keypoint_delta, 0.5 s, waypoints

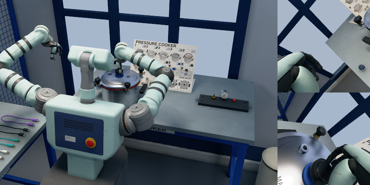R -123 879 1676, 0 100 -1, -14 1 99, 25, tips 13 14 90, 14 66 91, 6 36 56. L -476 783 1678, 0 100 -1, -29 -1 -96, 37, tips 13 -5 95, 13 -73 96, 6 -36 62. Base. Camera 1924, -1 52 85, 100 1 0

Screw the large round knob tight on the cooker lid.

R500500498469500528530500474t500504499i500496499m500500498 L500500500501500504499500496t500501500i500500500m500500499 B500500500
